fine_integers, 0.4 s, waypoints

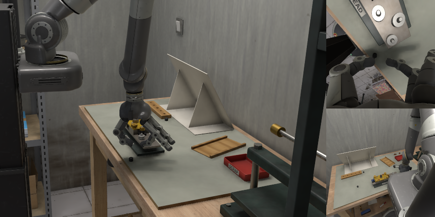R 351 -61 70, 5 -2 -100, 89 -45 5, 27, tips 0 -26 158, 30 123 158, 0 23 160, -30 125 156. Base. Camera 54 -1498 707, 25 91 -32, 97 -25 3
35133,-6053,7039,26453,16215,501,2657,0,-2642,15752,3034,12313,15849,0,2345,15992,-3034,12511,15637,0,0,0

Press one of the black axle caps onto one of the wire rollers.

33182,-6508,4684,27195,14703,584,2657,0,-2713,15758,3034,12571,15661,0,2381,16007,-3034,12504,15645,0,8,0
